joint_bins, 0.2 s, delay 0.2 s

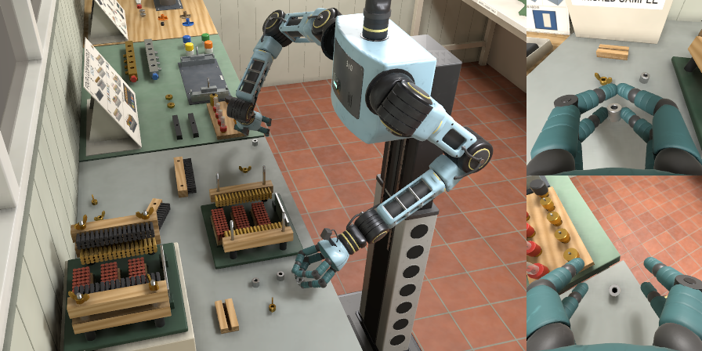R joints 46 71 -91 110 -130 101 81, 253 -452 68, -36 -61 -71, -86 50 0, 72, tips 19 -44 131, 19 44 131, -19 44 131, -19 -44 131. L joints -57 -9 4 120 -157 -2 -114, 307 262 58, 89 14 -44, 16 -99 0, 0, tips 19 10 127, 19 -3 126, -19 -15 130, -19 15 130. Torso joints 861. Base. Camera 632 1227 1115, -19 -78 -59, -97 24 -1

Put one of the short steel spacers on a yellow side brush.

128 128 128 128 128 127 128 164 128 128 128 128 128 128 128 128 128 128 128 128 126 134 128 129 140 126 121 0 128 128 128 128 128 128 128 128 128 128 128 128 128 128 128 128
